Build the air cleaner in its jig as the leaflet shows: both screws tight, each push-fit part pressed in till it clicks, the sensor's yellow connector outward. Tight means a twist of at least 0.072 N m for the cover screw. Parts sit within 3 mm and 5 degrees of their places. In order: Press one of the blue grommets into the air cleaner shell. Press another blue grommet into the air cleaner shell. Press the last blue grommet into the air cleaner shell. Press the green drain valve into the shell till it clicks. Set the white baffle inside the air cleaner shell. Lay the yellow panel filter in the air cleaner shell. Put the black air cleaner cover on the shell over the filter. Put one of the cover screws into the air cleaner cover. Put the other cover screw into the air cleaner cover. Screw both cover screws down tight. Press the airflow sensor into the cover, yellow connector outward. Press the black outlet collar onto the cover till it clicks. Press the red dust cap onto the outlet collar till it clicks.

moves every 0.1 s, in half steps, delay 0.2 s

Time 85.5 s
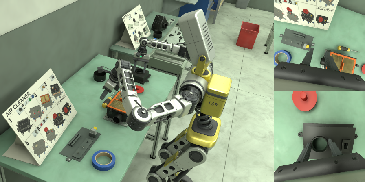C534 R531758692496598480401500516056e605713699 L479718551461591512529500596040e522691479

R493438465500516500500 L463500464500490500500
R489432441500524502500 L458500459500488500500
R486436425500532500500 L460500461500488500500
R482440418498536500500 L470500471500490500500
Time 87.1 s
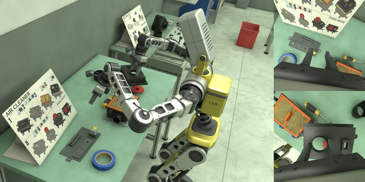C534 R518726628482598490451500587056e575699685 L467718539460591507517500599040e524691477

R481498400500536500500e446466429
R481498400498536500500
R483500399498536500500
R483500401500536500500
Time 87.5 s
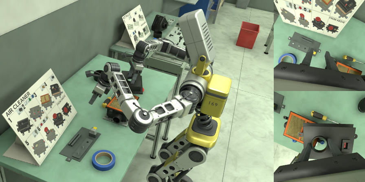C534 R514726606480598495476500597056e561694671 L467718539460591507517500599040e524692477

R483500403500534500500
R484512416500530502500
R486528436500524502500
R489532465
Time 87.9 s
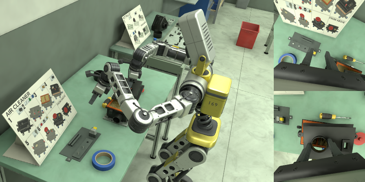C534 R510727585480598500502500600056e552690651 L467718539460591507517500599040e524692477

R494528491500504500500
R498514500
R500504502
hold
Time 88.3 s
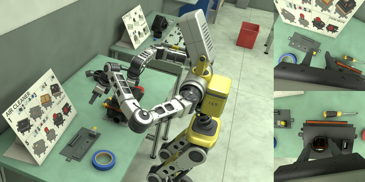C534 R508733578479598502511500599056e549692641 L467718539460591507517500599040e524692477

hold
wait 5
R492502502
R484506503
R478512502
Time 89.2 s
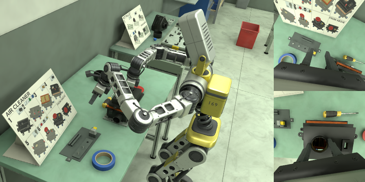C534 R508733579479598502511500599056e549692642 L467718539460591507517500599040e524692477

R476516503
R484516503500502500500
R494516501
R500512500
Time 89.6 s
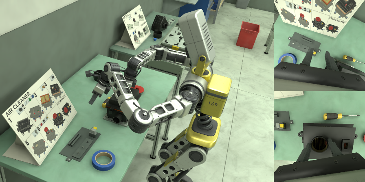C534 R504736579479598502511500599056e549693640 L467718539460591507517500599040e524692477

R500508500
R500504500
hold
hold
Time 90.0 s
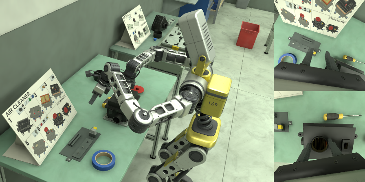C534 R503738579479598503512500599056e549695640 L467718539460591507517500599040e524692477

R500500500
R500498500498500498516
hold
hold
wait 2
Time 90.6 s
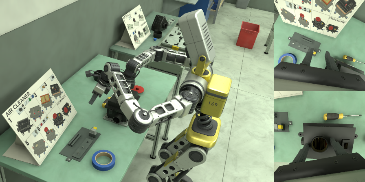C534 R503738579480598502511500599072e549695641 L467718539460591507517500599040e524692477

hold
R502488500 L498506492500500498500
R507476503 L497516482499502494497
R513468526500502502500 L494534467498506490500
R518466553501506504500 L491548451497508486497
R523472579501508506500 L488558439497508482500
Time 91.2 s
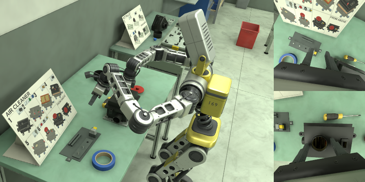C534 R504736580480598502511501599072e549693641 L466720538462592507518500598037e524692477

R527482597501510506500 L487566431496510478496
R526486605501510504500 L486568429494510479500
R526486605501510504500 L486568429494510479500
R526486603503512506500 L489570431494510481500
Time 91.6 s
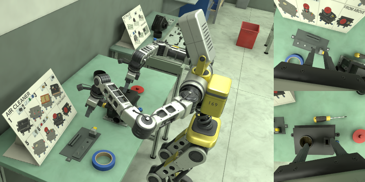C534 R509730595476597504517501599072e554691656 L464732525475597506524500597030e528695473

R526486603503512506500 L490570439494510481497
R526486605503510506500 L494570456492510481500e492510510
R526486605501510506500 L497568474493508483500e483508518
R528486605501512506500 L500550488496506489500
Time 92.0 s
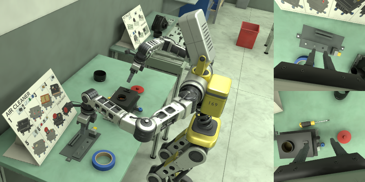C534 R514726618472596507525500597072e565691675 L461747510490599504532500595027e528699472

R528486603503512504500 L501532496497504494500
R526486603503510504500 L502516500
R526486605503510506500
R526486605503512506500
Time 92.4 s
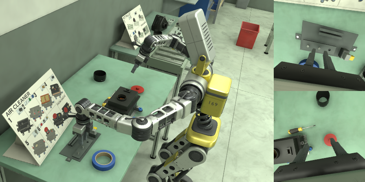C534 R521723641468594510533501594072e580692690 L461758507500600500536500593027e526700475

R528486603503512506500
R524486595503510506500
R522488583503508504500
R516492560503506504500
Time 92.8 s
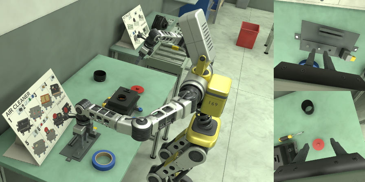C534 R526720663465593515540501591072e598693699 L461759507500600500537500593027e526700475

R509494537502504502500
R503496518
R501498506500502500500
hold
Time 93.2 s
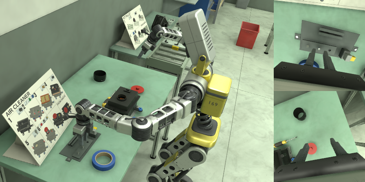C534 R530718677464591518544500590072e608694701 L461759507500600500537500593027e526700475

hold
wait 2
R500502498
hold
hold
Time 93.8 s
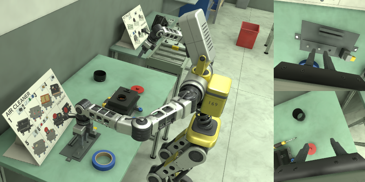C534 R530718678464591518545500589072e609693701 L461759507500600500537500593027e526700475

hold
L500506500
L500516498
L500526498
L502530500500498498500
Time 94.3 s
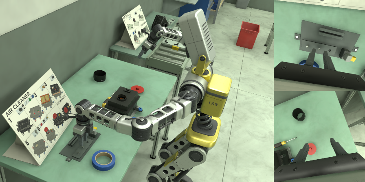C534 R530718677464591518545500589072e609694701 L461760507500600500536500593027e526701475

L502526500
L500518500
L500510500
hold
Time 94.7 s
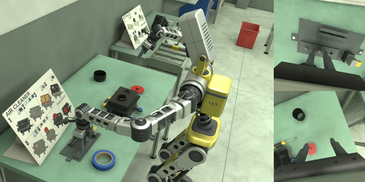C534 R530718677464591518545500589072e609694701 L461766506501600500536500593027e525702475

hold
L500500500500500502474
hold
hold
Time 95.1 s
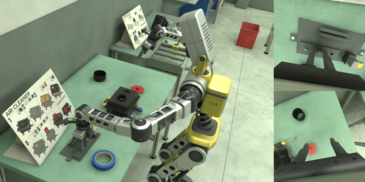C534 R530718677464591518545500589072e609694701 L461766507500600500536500593027e525703476

hold
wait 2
L500486500
L500470502
L507448517
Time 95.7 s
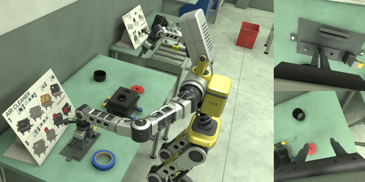C534 R530718677464591518545500589072e609694701 L461766506500600500536500593008e526703475

L517432533500502498500
L522420553
L529418566
L532420571500502500500
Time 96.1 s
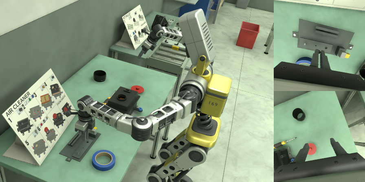C534 R530718677464591518545500589072e609694701 L463754511500600500536500593008e526700475

L532422571
L533426575502502498500
L535432579500502498500e476474533
L539444586500504500500e473472540
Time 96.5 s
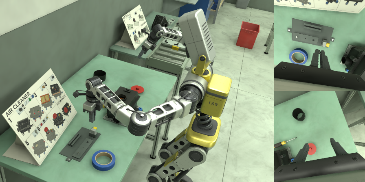C534 R530718677464591518545500589072e609694701 L470736527500600500537500593008e523696478

L540454592
L543466596
L544478600500502498500e471476559
L546490601e475470560
